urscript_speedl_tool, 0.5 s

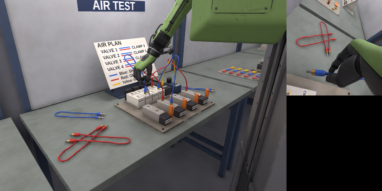R 2 316 889, 0 100 6, -88 3 -47, 0, tips 20 38 125, 21 57 126, 6 33 91, -11 45 114. Base. Camera 1361, 0 39 92, 100 0 0

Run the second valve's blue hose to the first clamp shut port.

speedl(in_tool([0.030, -0.028, 0.028, -0.28, -0.20, -0.26]), a=5)
rq_move(255)
set_thumb([0.000, 0.000, 0.000])
set_index([0.000, 0.000, 0.000])
set_middle([0.000, 0.000, 0.000])
set_ring([0.000, 0.000, 0.000])
set_base([0.000, 0.000, 0.000])
